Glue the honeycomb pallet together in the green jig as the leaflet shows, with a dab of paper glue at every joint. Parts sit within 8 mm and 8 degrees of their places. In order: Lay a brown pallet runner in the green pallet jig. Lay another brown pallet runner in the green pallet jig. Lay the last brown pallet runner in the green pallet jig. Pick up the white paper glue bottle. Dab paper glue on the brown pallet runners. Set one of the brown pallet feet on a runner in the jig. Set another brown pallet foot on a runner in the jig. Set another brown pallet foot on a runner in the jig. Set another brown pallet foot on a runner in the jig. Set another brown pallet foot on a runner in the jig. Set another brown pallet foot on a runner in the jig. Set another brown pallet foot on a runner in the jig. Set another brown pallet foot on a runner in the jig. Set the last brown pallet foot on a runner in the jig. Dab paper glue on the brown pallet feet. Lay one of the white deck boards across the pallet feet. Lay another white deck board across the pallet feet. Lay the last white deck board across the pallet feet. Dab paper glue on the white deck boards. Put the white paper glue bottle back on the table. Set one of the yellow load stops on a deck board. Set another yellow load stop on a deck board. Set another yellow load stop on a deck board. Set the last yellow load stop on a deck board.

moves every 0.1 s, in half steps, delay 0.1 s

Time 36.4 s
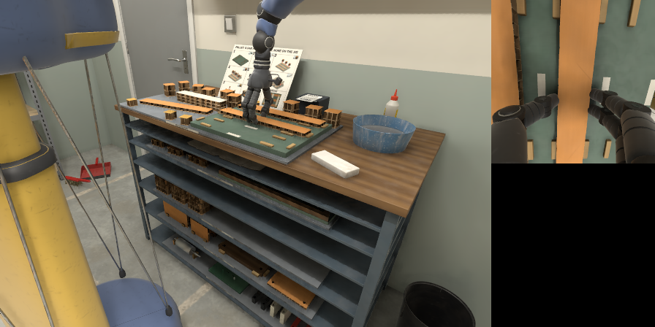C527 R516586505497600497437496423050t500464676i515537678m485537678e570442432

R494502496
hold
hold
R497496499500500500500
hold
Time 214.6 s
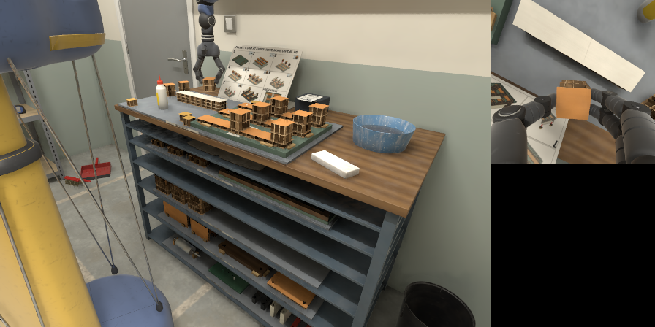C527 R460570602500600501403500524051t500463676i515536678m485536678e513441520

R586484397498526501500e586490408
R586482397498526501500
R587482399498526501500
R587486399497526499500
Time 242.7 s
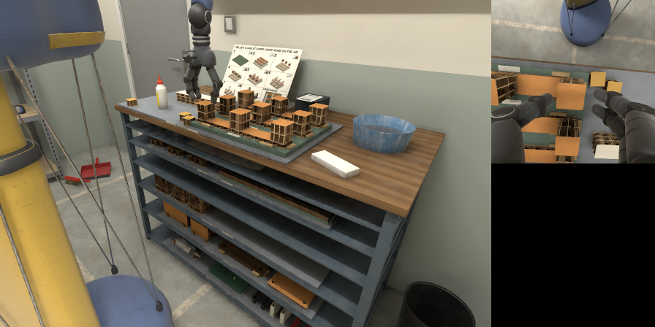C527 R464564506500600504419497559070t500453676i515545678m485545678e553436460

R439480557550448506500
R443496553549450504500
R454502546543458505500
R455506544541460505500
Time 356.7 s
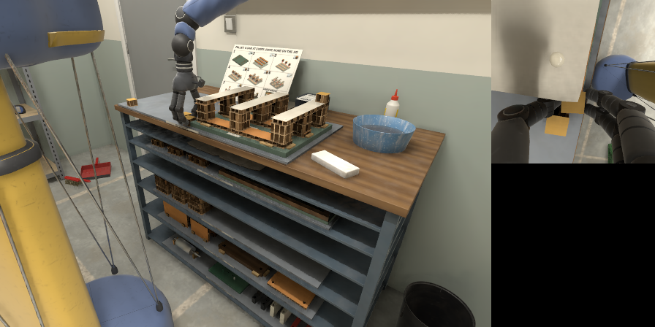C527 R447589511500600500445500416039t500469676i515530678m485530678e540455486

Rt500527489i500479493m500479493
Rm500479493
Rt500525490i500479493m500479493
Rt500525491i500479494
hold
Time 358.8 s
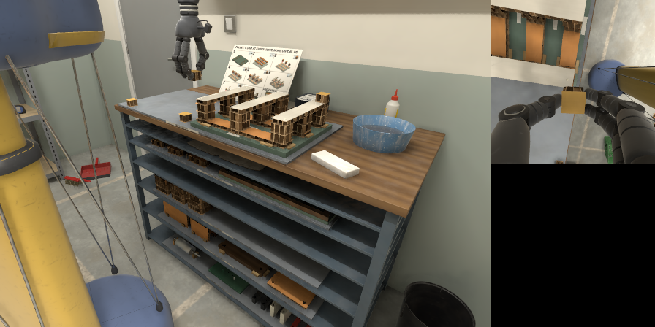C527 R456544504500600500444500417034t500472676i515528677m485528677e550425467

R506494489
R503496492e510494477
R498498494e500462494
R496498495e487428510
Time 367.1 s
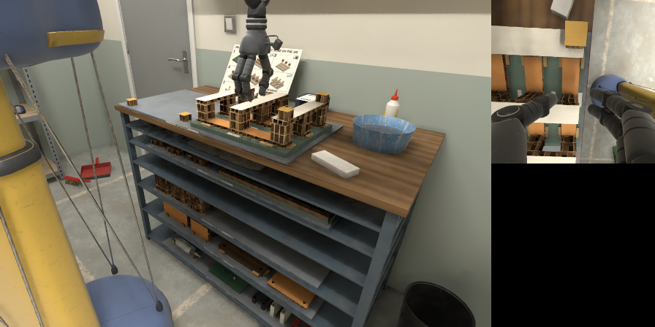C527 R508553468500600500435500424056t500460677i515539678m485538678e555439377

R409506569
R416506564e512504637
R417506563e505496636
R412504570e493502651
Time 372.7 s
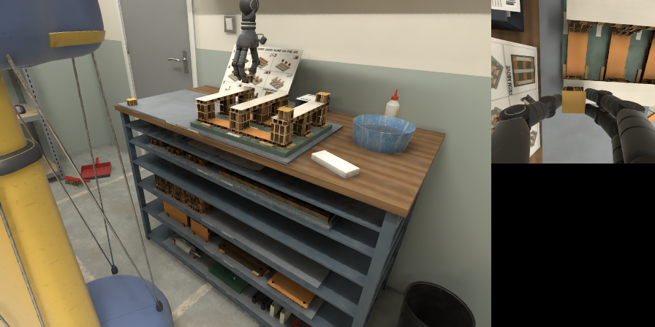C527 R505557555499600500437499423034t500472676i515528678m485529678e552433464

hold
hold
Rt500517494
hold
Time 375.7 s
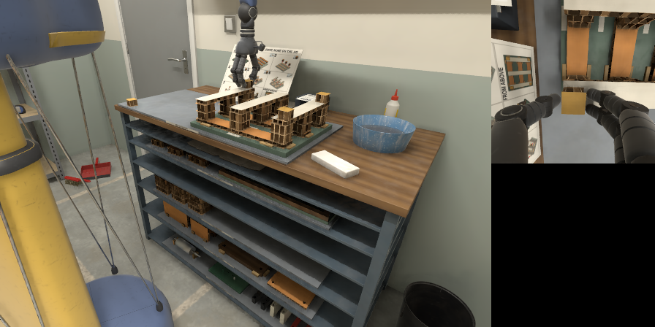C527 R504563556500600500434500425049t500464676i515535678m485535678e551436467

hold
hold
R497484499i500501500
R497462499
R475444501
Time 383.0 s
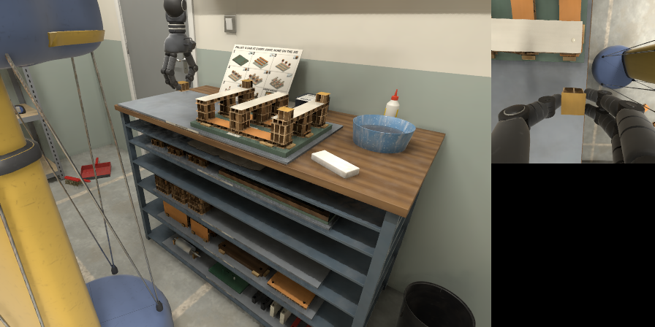C527 R443557520500600501434500425034t500471676i515528678m485528678e538429491

R591478427497496499500e569490350
R564496449499496498500e548504388
R530520473e520518449
R504526494
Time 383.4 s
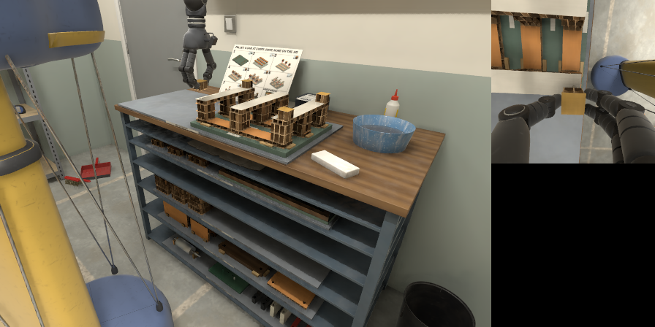C527 R462554506499600500436500423034t500471676i515528678m485528678e552427463

R497516503
R496504500500500500500
hold
hold
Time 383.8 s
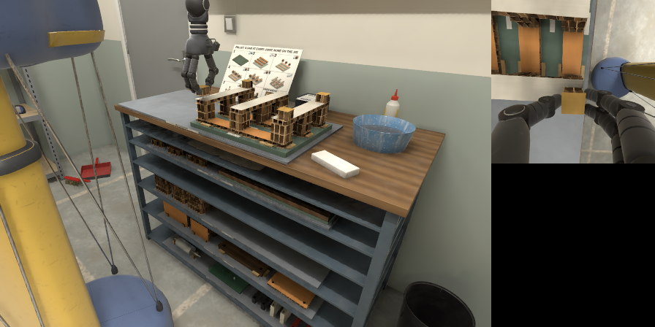C527 R463558505500600500437500423034t500471676i515528678m485528678e552430463

hold
R496508500
R494518502499502498500
R494520502
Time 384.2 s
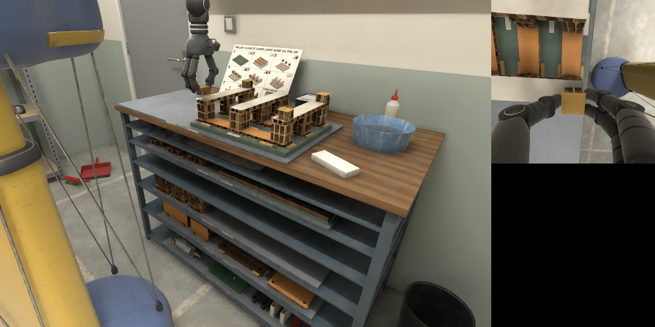C527 R463558505500600500437500423034t500471676i515528678m485528678e552430463

R496516501
hold
R499500496
Rt500521493i500484495
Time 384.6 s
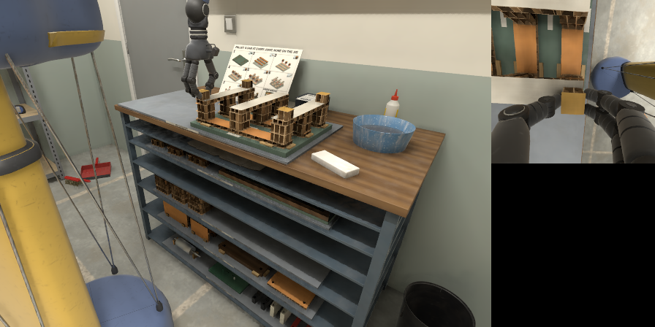C527 R463562505500600500436500423034t500471676i515527677m485528677e551432465

hold
R497498499
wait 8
Rt500510497i500492498m500492498
Rt500499500i500500501m500500501
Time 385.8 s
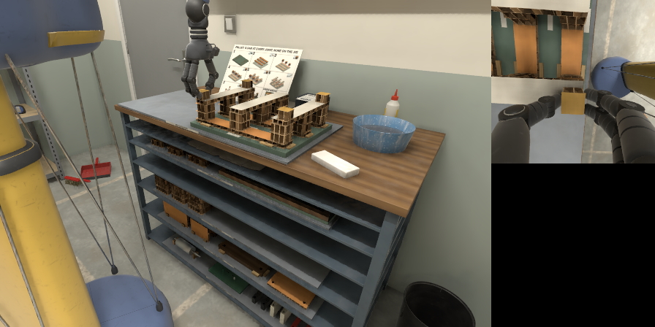C527 R463562505500600500436500423034t500471676i515528677m485528677e551432464

R497500497t500498500i500502500m500502500
Rt500498500i500503500m500503500
Rt500497500i500504500m500504500
Rt500492500i500508500m500508500
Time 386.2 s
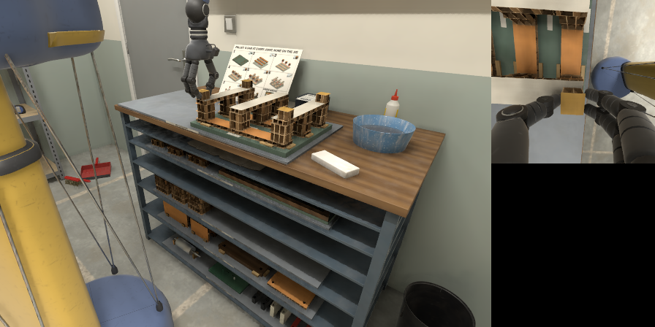C527 R463562505500600500436500423040t500468676i515530678m485530678e551433464

Ri500507500
Ri500506500m500506500
hold
hold
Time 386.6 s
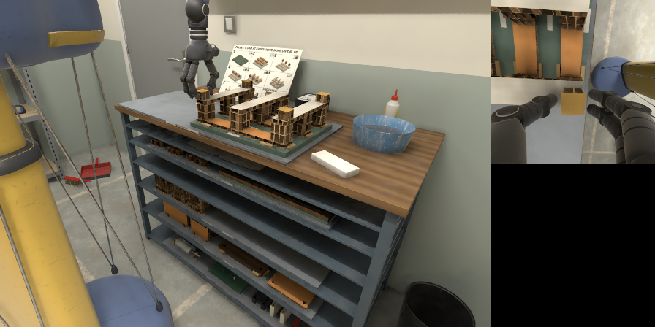C527 R463562505500600500436500423055t500461676i515537678m485538678e551433465

R497484499
R497466499
R504434499
R512402497t500499500i500502500m500501500e515450447
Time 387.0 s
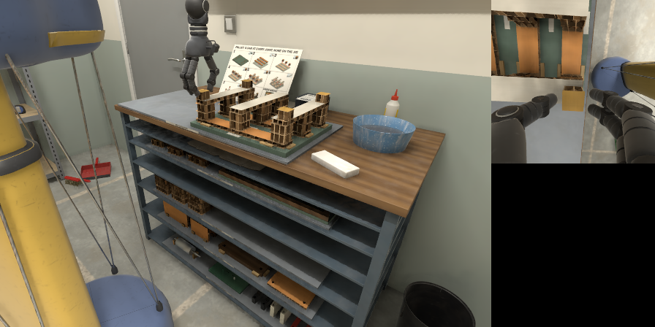C527 R463558505500600500436500423056t500460676i515538678m485538678e552431464

R535390497500500500500t500490500i500510500m500510500e524446413
R564398494t500482500i500518500m500518500e530458380
R591416492t500475500i500524500m500525500e531480361
R608436491t500473500i500527500m500527500e524500361
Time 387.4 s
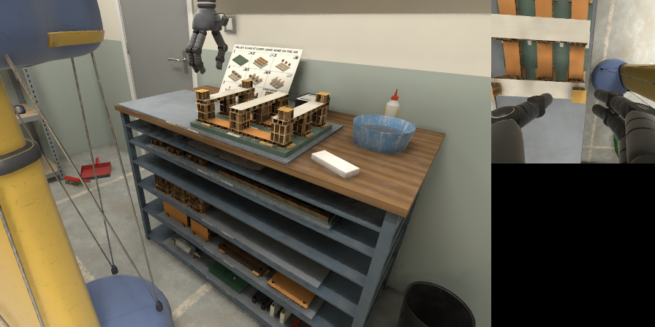C527 R473537504500600501436500423080t500448676i515550678m485550678e556421448

R617450492t500476501i500525500m500527500e519516365
R620458493499498498500t500481501i500523500m500523500e512522374
R603466493499498498500t500488501e505520403
R578472495t500492500e502510430
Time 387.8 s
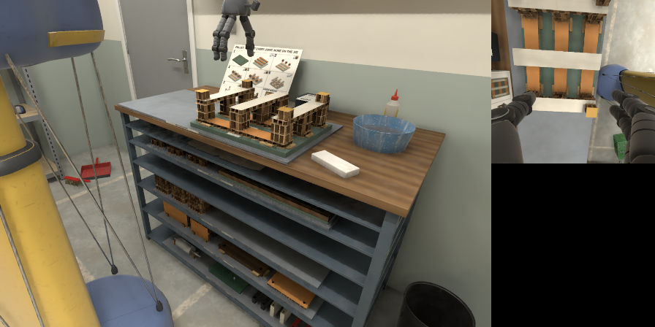C527 R498527503499600501437500423141t500419677i515582679m485583678e560423420

R561478497t500494499m500501500e500498451
R557480497e498490458
R552482496499500498500t500500499e497486460
R548482496e497486465
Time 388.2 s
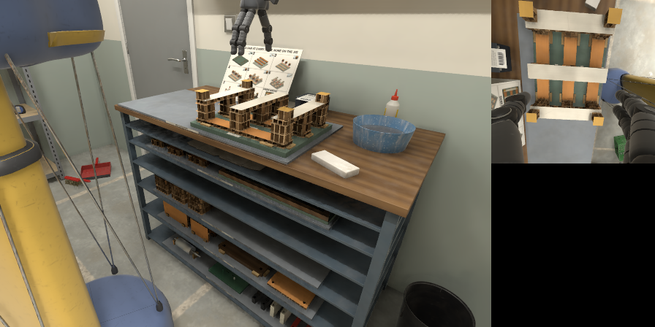C527 R511523502500600500437500423152t500412677i515586678m485586678e560422409

R535486497t500501500e499496475
R516490498e500498485
hold
hold
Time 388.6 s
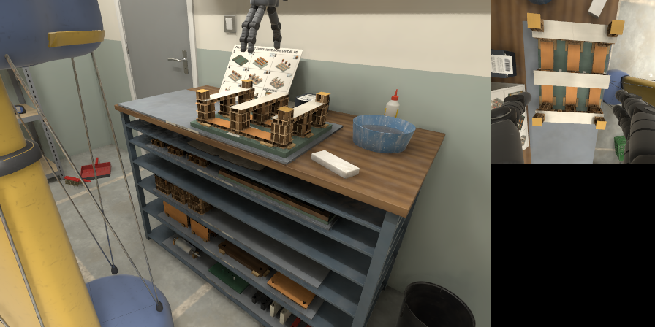C527 R518521502500600500437500422150t500413677i515586678m485586678e559420404

hold
hold
hold
hold
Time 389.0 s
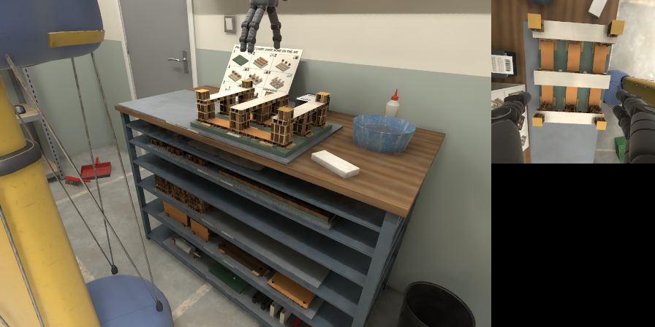C527 R518521502500600500437500423150t500413677i515586678m485586678e559420405

hold
hold
hold
hold
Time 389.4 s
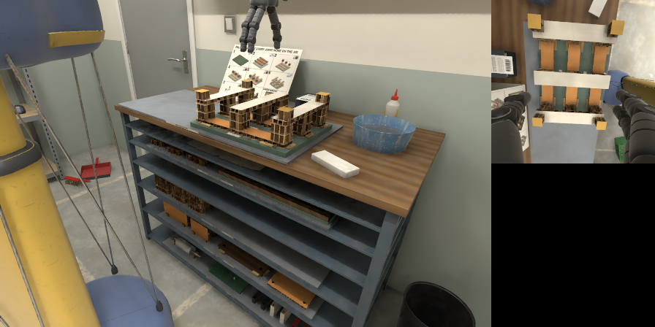C527 R518521502500600500437500423150t500413677i515586678m485586678e559420405

hold
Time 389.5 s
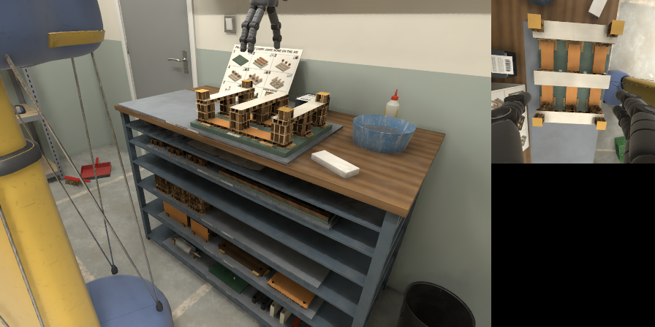C527 R518521502500600500437500423150t500413677i515586678m485586678e559420405

hold
hold
hold
hold
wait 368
done
